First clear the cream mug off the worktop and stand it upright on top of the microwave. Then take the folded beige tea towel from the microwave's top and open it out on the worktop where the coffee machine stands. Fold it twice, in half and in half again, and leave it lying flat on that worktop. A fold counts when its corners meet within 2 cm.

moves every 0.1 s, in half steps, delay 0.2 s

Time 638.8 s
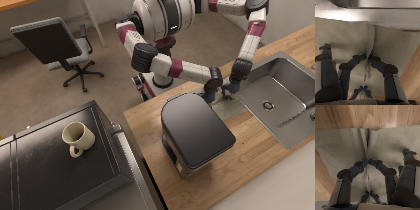C559 R560699366501600499459502591000t500492645i523585641m500509646r477585641e485615374 L593699380500600499541499409000t500508645i523411640m500491646r477412640e618612451

Ri500495502r500495502 Lr500505502
Ri500497501 Lr500505502
R499502499 L501502501r500505502
R499478499e493494498 L501480501r500504502
R499452499 L500452500
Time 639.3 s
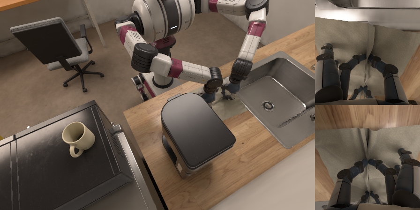C559 R560699366501600499459502591000t500492645i523578645m500509646r477578645e485615374 L593699380500600499541499409000t500508645i523414642m500491646r477418643e618612451

R499434501t500513494 L499432501
R497430503 L497430503
R496426498 L494426497
R492420494e483466505 L493420493
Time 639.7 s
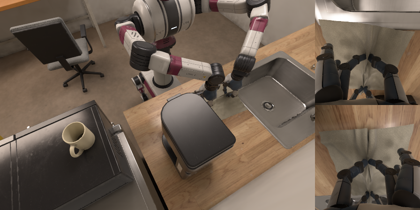C559 R559690366500600499459501591000t500492645i523577645m500509646r477577645e483611374 L593690380500600499541499409000t500509645i523414642m500491646r477422645e618608452

R486418494e480466505 L486420494
R482422492e480468505 L482424492
R479428490 L478428488
R475438488 L475436488
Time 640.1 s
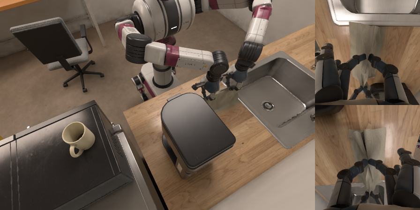C559 R558673365501600499459501591000t500492645i523577645m500509646r477577645e479603376 L591673379500600499541499409000t500509645i523414642m500491646r477422645e616600454

R483466494 L483464494
hold
hold
hold
